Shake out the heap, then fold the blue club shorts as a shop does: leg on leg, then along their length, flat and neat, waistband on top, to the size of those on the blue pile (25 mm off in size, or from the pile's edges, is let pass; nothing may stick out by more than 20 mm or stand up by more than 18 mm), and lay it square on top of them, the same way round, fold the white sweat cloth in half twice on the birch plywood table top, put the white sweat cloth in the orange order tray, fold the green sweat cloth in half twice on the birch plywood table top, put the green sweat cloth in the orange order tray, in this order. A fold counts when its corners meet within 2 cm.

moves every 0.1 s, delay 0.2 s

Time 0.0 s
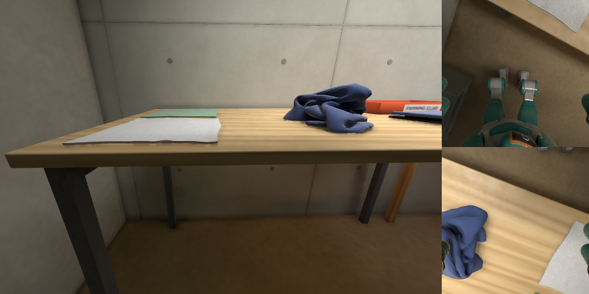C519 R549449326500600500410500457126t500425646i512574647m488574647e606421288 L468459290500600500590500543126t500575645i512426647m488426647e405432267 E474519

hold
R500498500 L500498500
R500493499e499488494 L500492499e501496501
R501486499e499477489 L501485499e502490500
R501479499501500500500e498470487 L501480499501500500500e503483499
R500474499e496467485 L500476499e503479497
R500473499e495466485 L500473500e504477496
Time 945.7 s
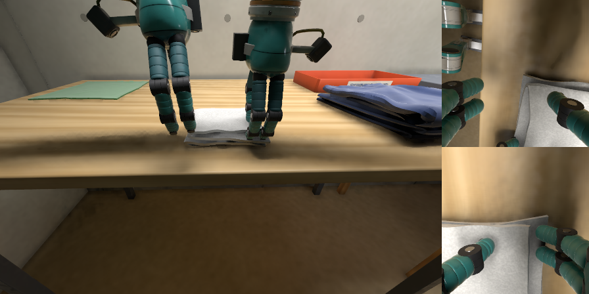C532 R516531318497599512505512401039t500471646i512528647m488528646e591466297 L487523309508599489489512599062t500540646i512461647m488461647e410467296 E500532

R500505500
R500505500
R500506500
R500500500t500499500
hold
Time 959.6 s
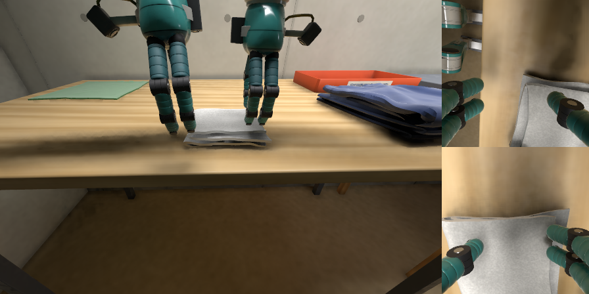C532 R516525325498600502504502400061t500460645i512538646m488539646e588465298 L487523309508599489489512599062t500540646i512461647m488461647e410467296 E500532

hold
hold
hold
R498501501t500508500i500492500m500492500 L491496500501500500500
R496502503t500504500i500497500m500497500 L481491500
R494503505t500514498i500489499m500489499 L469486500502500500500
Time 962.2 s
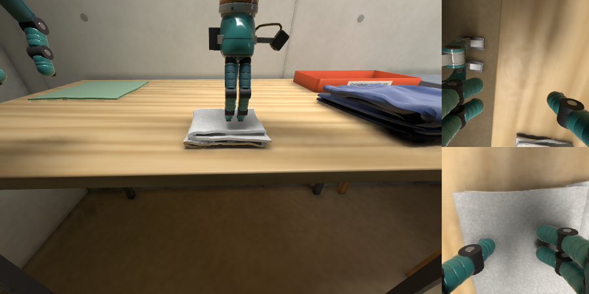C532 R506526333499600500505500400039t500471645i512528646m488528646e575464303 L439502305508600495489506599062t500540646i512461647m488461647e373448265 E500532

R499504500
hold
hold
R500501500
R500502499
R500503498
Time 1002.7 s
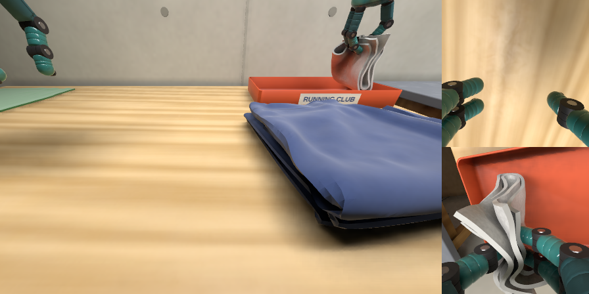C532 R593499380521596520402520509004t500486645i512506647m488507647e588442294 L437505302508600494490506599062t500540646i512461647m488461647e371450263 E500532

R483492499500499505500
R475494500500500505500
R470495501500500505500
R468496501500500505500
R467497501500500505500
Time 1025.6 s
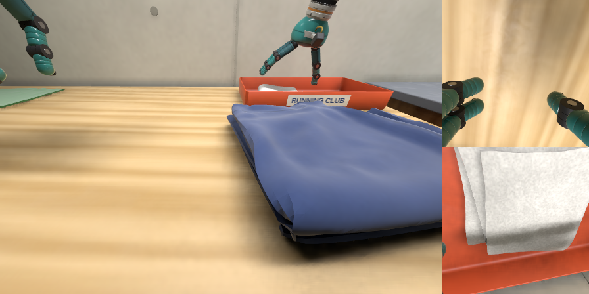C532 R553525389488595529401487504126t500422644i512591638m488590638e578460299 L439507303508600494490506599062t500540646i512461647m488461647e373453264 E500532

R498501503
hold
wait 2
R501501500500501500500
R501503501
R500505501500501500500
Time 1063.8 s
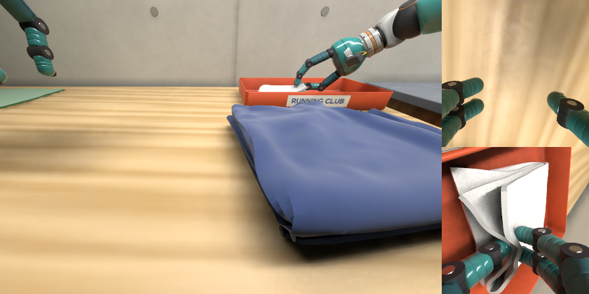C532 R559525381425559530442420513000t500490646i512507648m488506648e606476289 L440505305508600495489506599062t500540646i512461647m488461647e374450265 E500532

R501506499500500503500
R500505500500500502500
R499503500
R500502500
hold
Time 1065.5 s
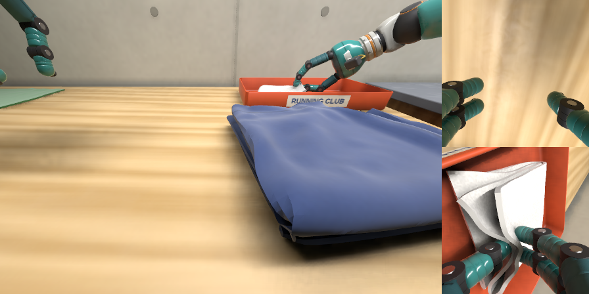C532 R558524380426559533443420515000t500490646i512507648m488506648e607475287 L439505305508600494490506599062t500540646i512461647m488461647e373451266 E500532

R498495499499502498500
R497495498499502497500
R497494498500502497500
R498495497500502497500
R499497497
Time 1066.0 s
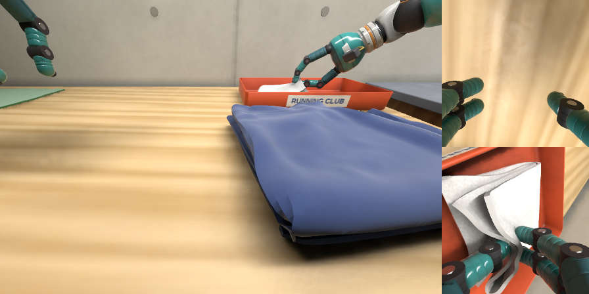C532 R557521380430563534438423516000t500490646i512507648m488506648e611470287 L440505305508600495489506599062t500540646i512461647m488461647e374450265 E500532

R500501497500501500500
R501505497500501501500
R502505497500501502500
R502505498500501502500
R502506499
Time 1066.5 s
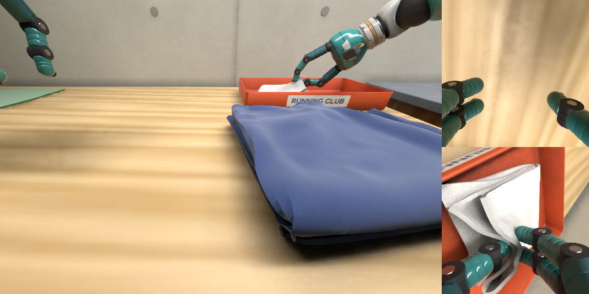C532 R556522377432564537438423519000t500490646i512507648m488506648e612471284 L439505305508600494490506599062t500540646i512461647m488461647e373451266 E500532

R501506500500501501500
R501505500500500502500
R502505500
R502506500501500501500
R501506500
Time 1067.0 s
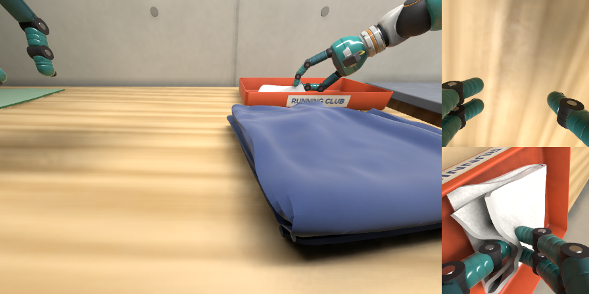C532 R557524377431561537441422519000t500490646i512507648m488506648e612473283 L439505305508600494490506599062t500540646i512461647m488461647e373451266 E500532

R501506501500500501500
R501505501
R501504501500500501500
hold
hold
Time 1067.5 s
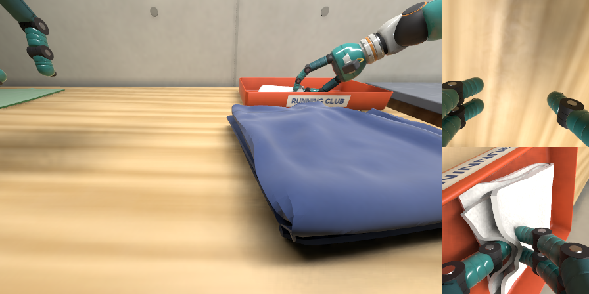C532 R558528377429560538442420518000t500490646i512507648m488506648e611476284 L439505305508600494490506599062t500540646i512461647m488461647e373451266 E500532

hold
Rt500501499i500505498m500504498
Rt500500499i500509499m500509499
Ri500509499m500509499
Ri500512500m500512500
Ri500514500m500514500
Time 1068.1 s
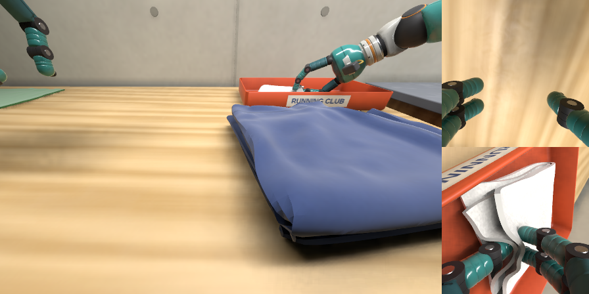C532 R558528377429560538442420518006t500490645i512513647m488512647e611476283 L439505305508600494490506599062t500540646i512461647m488461647e373451266 E500532

Ri500515500m500514500
Ri500515500m500515500
Ri500511500m500512500
Ri500507500
hold
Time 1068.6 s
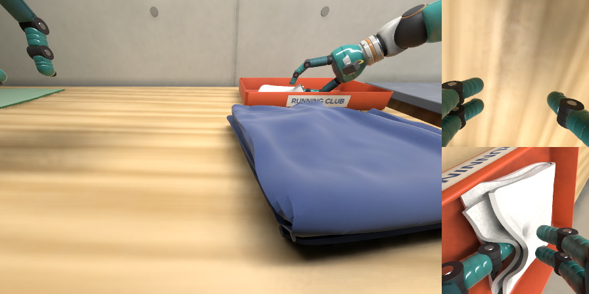C532 R558528378429560538442420518025t500490645i512533647m488532647e611476283 L439505305508600494490506599062t500540646i512461647m488461647e373451266 E500532

Rm500502500
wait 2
R502501499
R505501497
R508501496
R509501497
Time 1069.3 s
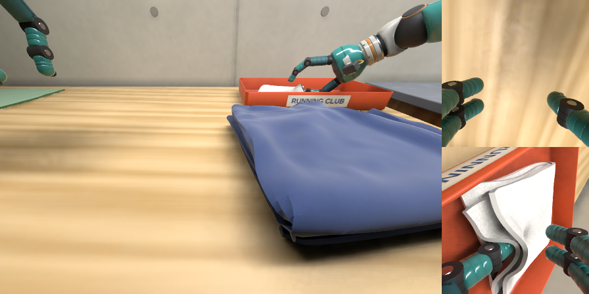C532 R559528377429560538442420518031t500490645i512537647m488537647e612476283 L439505305508600494490506599062t500540646i512461647m488461647e373451266 E500532

R511500498500499498500
R513499498500498495500
R512497499500497493500
R509497500500496491500
R505495501499497490500
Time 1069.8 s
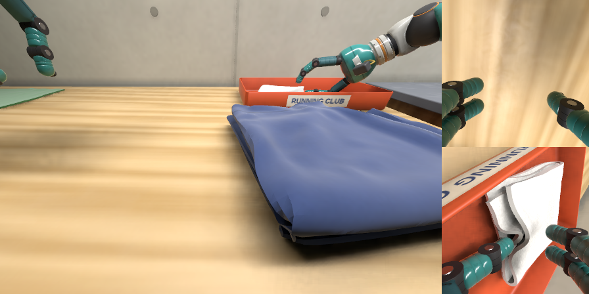C532 R565528376432563536438423517031t500490645i512537647m488537647e614474282 L439505305508600494490506599062t500540646i512461647m488461647e373451265 E500532

R501495501497498490500
R499495502497499490500
R498496502497499490500
R499495501497499490500
R499494501496499489500
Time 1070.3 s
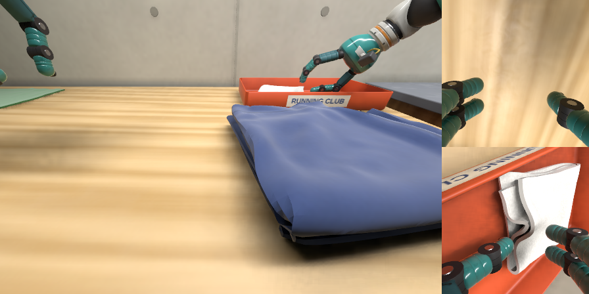C532 R566526376443576531425436516031t500490645i512537647m488537647e610467286 L439505305508600494490506599062t500540646i512461647m488461647e373451266 E500532

R499494501496498489500
R499494502497499490500
R499495502497499491500
R499495501498499492500
R499496501498499494500
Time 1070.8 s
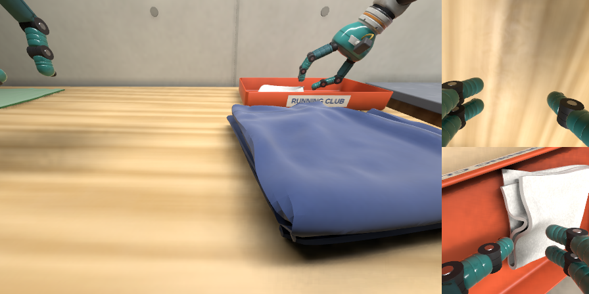C532 R566523377458587525414453518031t500490645i512537647m488537647e605460290 L439505305508600494490506599062t500540646i512461647m488461647e373451266 E500532

R499496501499500496500
R500499500499500498500
hold
R500500500
hold
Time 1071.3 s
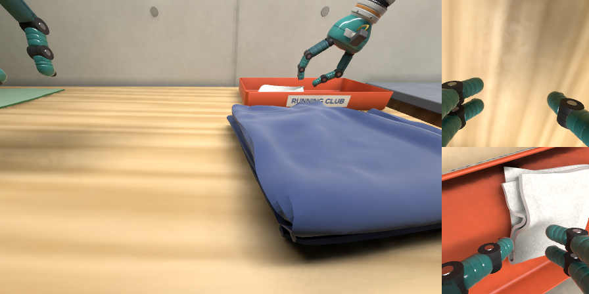C532 R566522377465591522410461518031t500490645i512537647m488537647e602458291 L439505305508600494490506599062t500540646i512461647m488461647e373451266 E500532

R500500500500500499500
R500501501499500496500
R500502502497499493500
R500503503496499491500
R500504503496500491500
R500503502497500491500
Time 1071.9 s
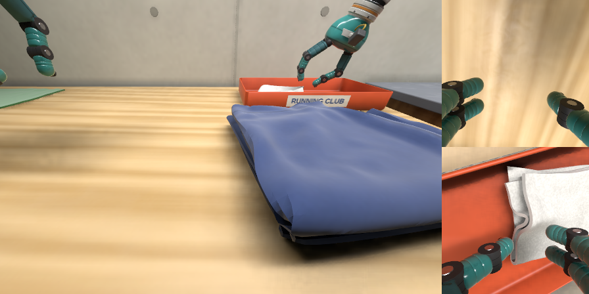C532 R567522378471594519407468517031t500490645i512537647m488537647e599457295 L440505305508600495489506599062t500540646i512461647m488461647e374450265 E500532

R500504502497500491500
hold
R500501500499500498500
hold
hold
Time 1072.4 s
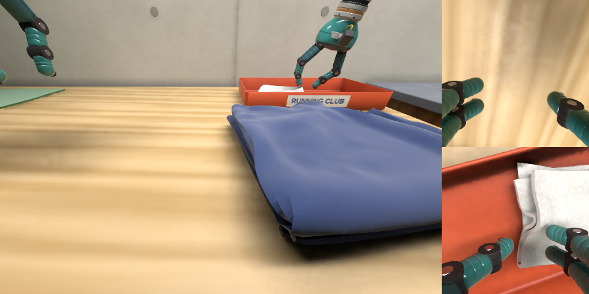C532 R567523379483598514404481519031t500490645i512537647m488537647e593457298 L440505305508600495489506599062t500540646i512461647m488461647e374450265 E500532

hold
R500501501
R500503500
R500505500
R500506500500500499500
R500506500
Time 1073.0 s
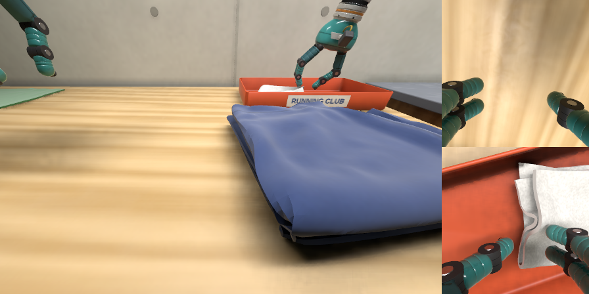C532 R567525378484598514404481520031t500490645i512537647m488537647e591458297 L439505305508600494490506599062t500540646i512461647m488461647e373451266 E500532

R500505499499500499500
R500505499
R499506500
R500506500500500499500
R500506500
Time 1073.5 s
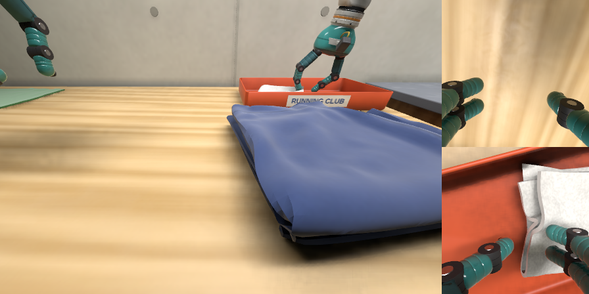C532 R567528378485598513403483520031t500490645i512537647m488537647e590459298 L439505305508600494490506599062t500540646i512461647m488461647e373451266 E500532

R499505500500500499500
R500505500
R500503500
hold
R500501500
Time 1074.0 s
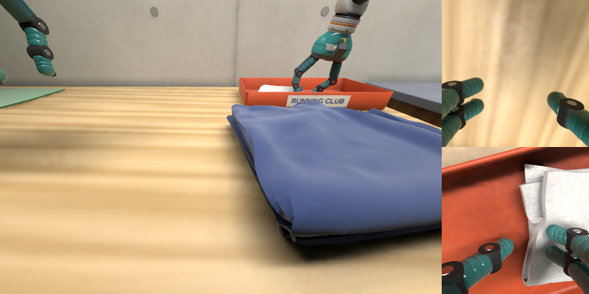C532 R567530378487598513403484520031t500490645i512538647m488537647e590460298 L439505305508600494490506599062t500540646i512461647m488461647e373451266 E500532

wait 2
R500497500
R501492501
R501487502
R500485501
R500486500498498502500
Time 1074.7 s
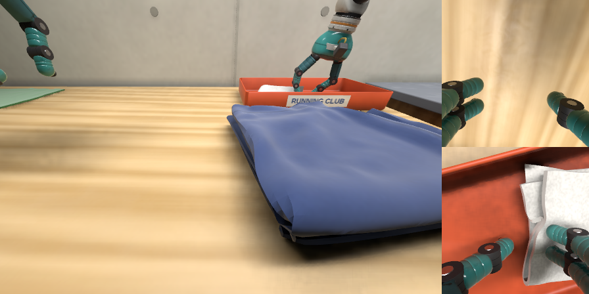C532 R568530376487598513403484520031t500490645i512538647m488537647e590461295 L439507303508600494490506599062t500540646i512461647m488461647e373453263 E500532

R500488499496496504500
R500490497495494506500
R500491495494494507500
R500492493494494507500
R500493491494493507500
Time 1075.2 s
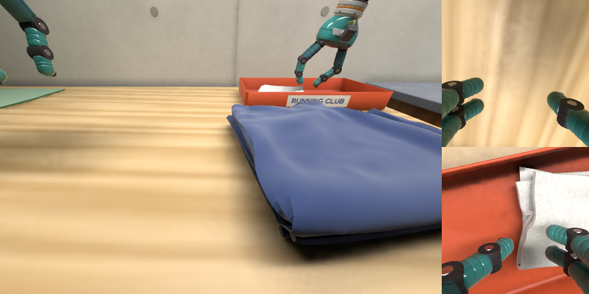C532 R567521377478597505404477514031t500490645i512538647m488537647e586459300 L439505305508600494490506599062t500540646i512461647m488461647e373451266 E500532

R500494489494493507500
R500496487494494506500
R500497489496495505500
R500499492497496504500
R500500495
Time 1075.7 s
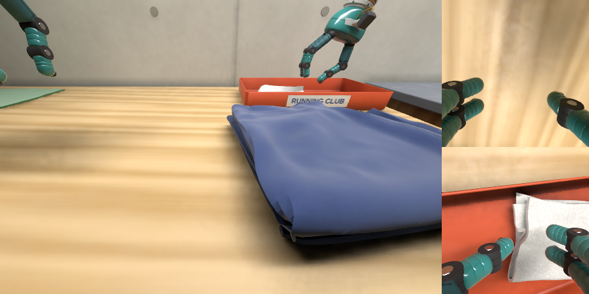C532 R566518372467594493406468506031t500490645i512538647m488537647e583460301 L439505305508600494490506599062t500540646i512461647m488461647e373451266 E500532

hold
hold
hold
R499506499500501502500
R498511499500502504500
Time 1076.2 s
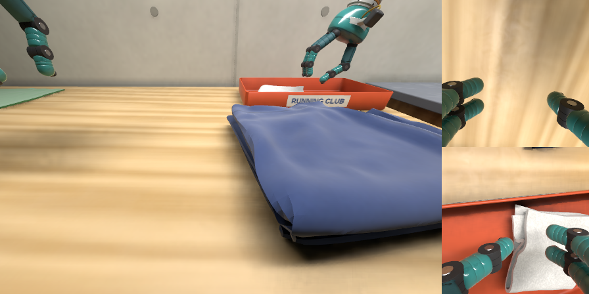C532 R566518370465593490406465504031t500490645i512538647m488537647e583461301 L439505305508600494490506599062t500540646i512461647m488461647e373451266 E500532

R499515499501502504500
R498515500501502504500
R497514499501502505500
R497513499501502504500
R499508500501502502500
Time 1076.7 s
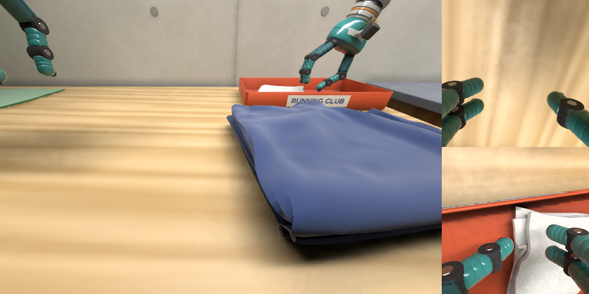C532 R566525369459591492409459507031t500490645i512538647m488537647e588465299 L439505305508600495490506599062t500540646i512461647m488461647e373451265 E500532

R499503500500501501500
hold
hold
hold
R500501500
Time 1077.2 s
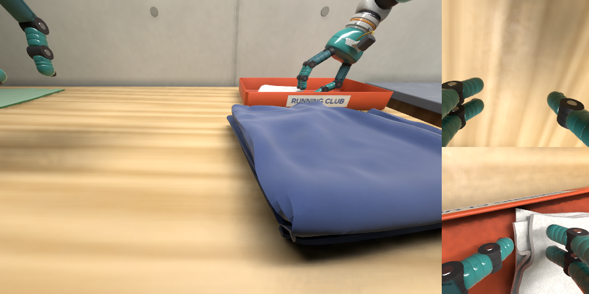C532 R565527370456589493410456507031t500490645i512538647m488537647e590466299 L440505305508600495489506599062t500540646i512461647m488461647e374450265 E500532

R499502500500500501500
R499504500
R498505500500500501500
R498506500
R498506500500500501500
R498505500501499502500
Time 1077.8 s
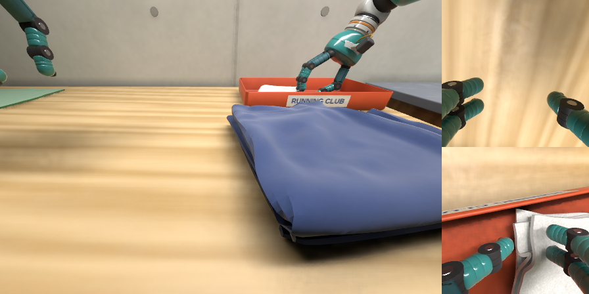C532 R564529369454589494411455508031t500490645i512538647m488537647e588468299 L439505305508600494490506599062t500540646i512461647m488461647e373451266 E500532

R499504500
R499504500500500501500
R499503500
hold
hold
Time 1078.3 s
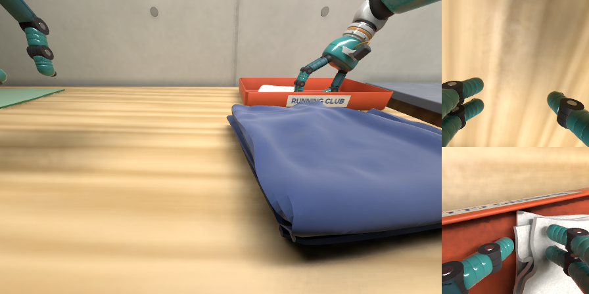C532 R563531370452588494412453507031t500490645i512538647m488537647e588469300 L440505305508600495489506599062t500540646i512461647m488461647e374450265 E500532

R500501500
R499501500500500501500
R497501500500501503500
R497501499500501505500
R498501498501501507500
R498499498501501508500
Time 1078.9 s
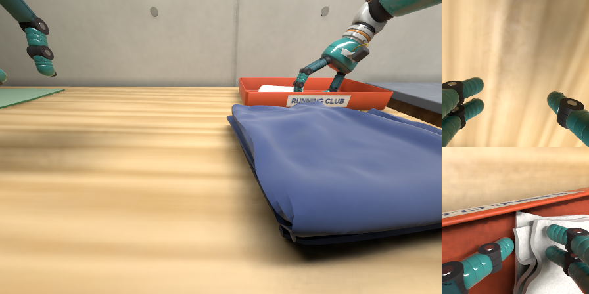C532 R562532369450586495414450508031t500490645i512538647m488537647e588471299 L439505305508600494490506599062t500540646i512461647m488461647e373451266 E500532

R499497499500501509500
R499497498500500509500
R498497497501500509500
R500496497501500508500
R500497497500500507500
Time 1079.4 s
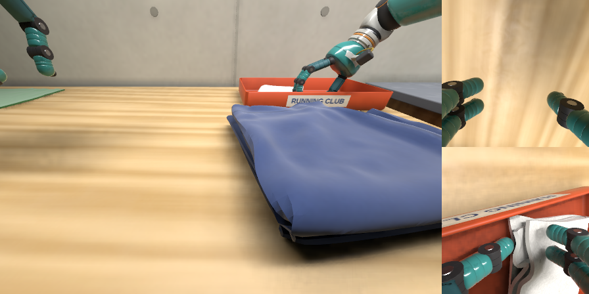C532 R561530369437578495422438508031t500490645i512538647m488537647e592473298 L440505305508600495489506599062t500540646i512461647m488461647e374450265 E500532

R499497497500500506500
R498498497500499505500
hold
hold
hold
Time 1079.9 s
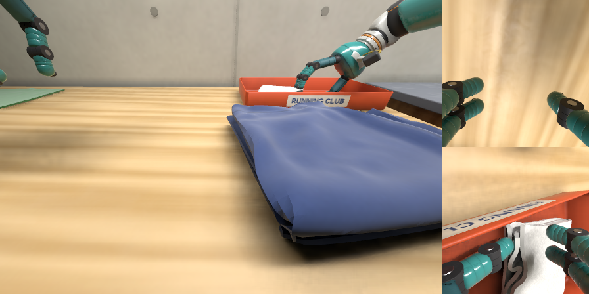C532 R560529367429570496430429508031t500490645i512538647m488537647e591475296 L439505305508600494490506599062t500540646i512461647m488461647e373451266 E500532

R500500500500500501500
R499499500500501503500
R498498499500501504500
R498496499501500506500
R498495499501500508500
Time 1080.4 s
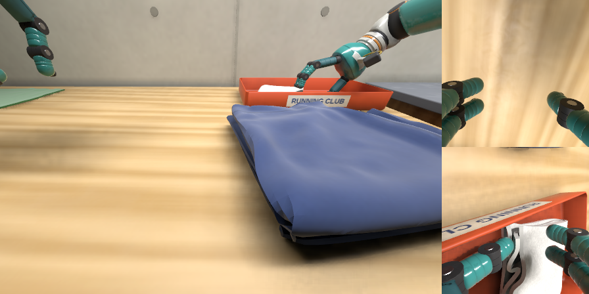C532 R560528366425566497434426508031t500490645i512538647m488537647e592476296 L439505305508600494490506599062t500540646i512461647m488461647e373451266 E500532

R498496499501501507500
R497496500501501505500
R498496500501500505500
R497495500501500505500
R497496499501500504500
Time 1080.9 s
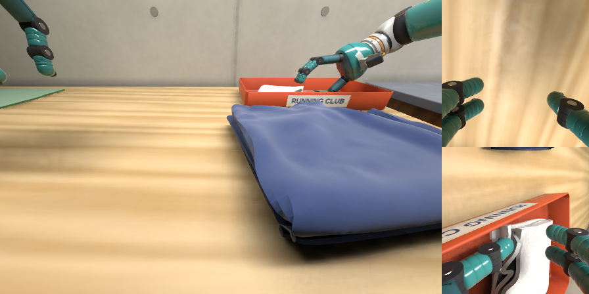C532 R559525367418557497443418506031t500490645i512538647m488537647e594477296 L440505304508600495489506599062t500540646i512461647m488461647e374450265 E500532

R498497499501500503500
R499498500
hold
hold
hold
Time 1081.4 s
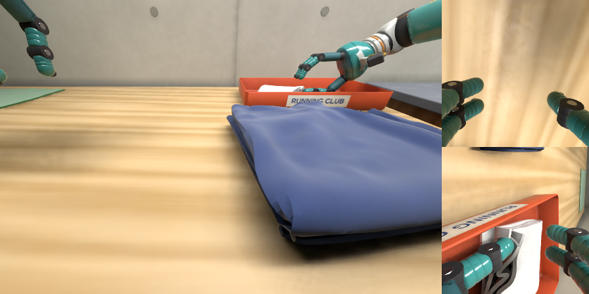C532 R558524367416555498445416506031t500490645i512538647m488537647e595478295 L440505305508600495489506599062t500540646i512461647m488461647e374450265 E500532

R501501499500500499500
R503503499500500496500
R505505500499500494500
R506505501499499493500
R507505500499499491500
R508505501500500490500
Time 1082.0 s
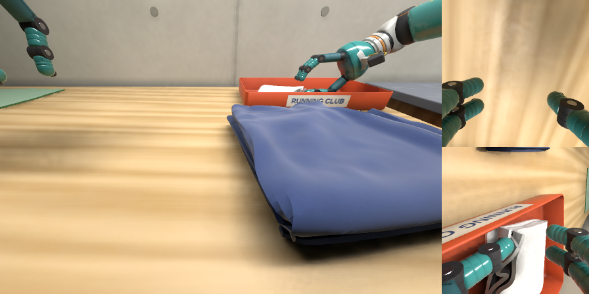C532 R559525367420560498440420506031t500490645i512538647m488537647e595477296 L440505305508600495489506599062t500540646i512461647m488461647e374450265 E500532

R510504501501501490500
R509504501501501490500
R507503503502502490500
R504502506503502491500
R502501508503503491500
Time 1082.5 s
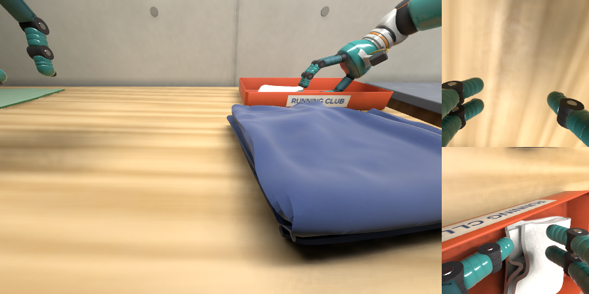C532 R563529367432573499427432507031t500490645i512538647m488537647e598473293 L439505305508600494490506599062t500540646i512461647m488461647e373451266 E500532

R501501510503504491500
R502501511504504491500
R501501512504504492500
R500501511503504493500
R499502510502504495500
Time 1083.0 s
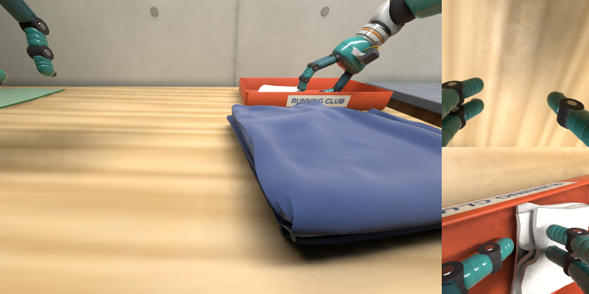C532 R565530372445583508417445508031t500490645i512538647m488537647e599469293 L439505305508600494490506599062t500540646i512461647m488461647e373451266 E500532

R498502509502503497500
R498502508502503497500
R499501506502503497500
R499500504
hold
